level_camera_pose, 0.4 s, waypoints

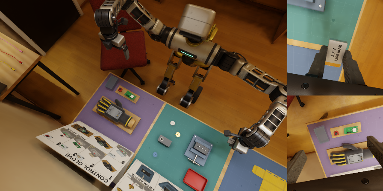R -183 648 485, 0 100 0, 85 0 -53, 110. L 393 879 65, 0 100 -1, 54 1 84, 29. Base. Camera 1778, -7 93 36, 100 8 0
R454662371500600500585500447110 L598720266500600499554501584029 B500500500

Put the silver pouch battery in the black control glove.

L576711272500600500531500595019
